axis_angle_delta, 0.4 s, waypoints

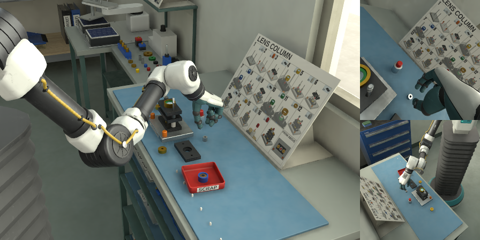R 528 -449 944, -1 0 -100, 81 -58 -1, 21, tips 15 29 124, 24 65 126, 6 65 125, -10 40 66, -22 39 60. Base. Camera -526 -709 1593, 82 27 -51, 31 -95 1

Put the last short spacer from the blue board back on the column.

position: 0.0 -0.1 -3.9; rotation: -0.40 -0.73 0.55 0.9; gripper: 2.1; thumb: 0.0 0.0 0.0; index: 0.0 -0.1 0.0; middle: 0.0 0.0 0.0; ring: 0.0 0.0 -0.1; little: 0.0 0.0 0.0
base: 0.0 0.0 0.0
